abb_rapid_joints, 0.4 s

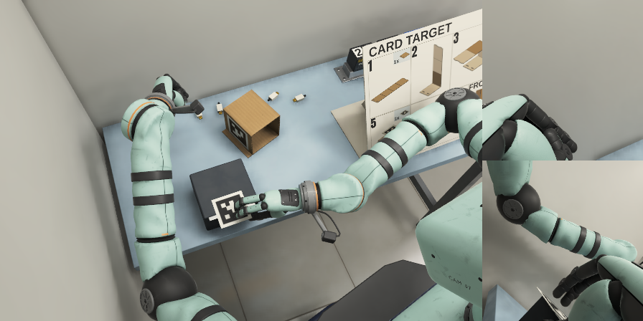R joints 68 41 -83 120 -26 -40 111, 421 100 79, 38 66 -65, 31 56 76, 27, tips 13 19 104, 18 59 105, 3 59 105. L joints 66 26 -19 72 70 -71 48, 697 72 157, 12 -53 -84, -96 14 -22, 0, tips 18 -37 67, 15 -40 105, 5 -37 63. Torso joints 218. Base. Camera 150 275 872, 42 -26 -87, -56 -83 -2
T_ROB_R: MoveAbsJ [68.0,41.1,-83.1,119.7,-25.6,-39.9,110.9], vmax, fine, tool0;
T_ROB_R: g_MoveTo 26.6;
T_ROB_R: Set_thumb [12.6,19.4,104.4];
T_ROB_R: Set_index [17.8,58.5,105.3];
T_ROB_R: Set_middle [3.4,58.8,105.4];
T_ROB_L: MoveAbsJ [66.1,26.4,-18.6,72.2,69.7,-71.1,48.2], vmax, fine, tool0;
T_ROB_L: g_MoveTo 0.0;
T_ROB_L: Set_thumb [17.7,-37.3,67.3];
T_ROB_L: Set_index [14.7,-40.4,104.7];
T_ROB_L: Set_middle [4.9,-36.6,62.5];
Set_torso [218.0];
Set_base [0.0,0.0,0.0];

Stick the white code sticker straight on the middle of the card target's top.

T_ROB_R: MoveAbsJ [68.0,41.1,-83.1,119.7,-25.5,-39.9,110.9], vmax, fine, tool0;
T_ROB_R: g_MoveTo 13.8;
T_ROB_R: Set_thumb [12.7,25.9,104.4];
T_ROB_R: Set_index [17.8,50.5,105.4];
T_ROB_R: Set_middle [3.5,50.7,105.4];
T_ROB_L: MoveAbsJ [66.1,26.4,-18.6,72.1,69.7,-71.1,48.2], vmax, fine, tool0;
T_ROB_L: Set_thumb [17.6,-37.4,67.4];
T_ROB_L: Set_index [14.6,-40.2,105.0];
T_ROB_L: Set_middle [4.8,-36.6,62.4];
Set_base [-0.1,0.0,0.0];
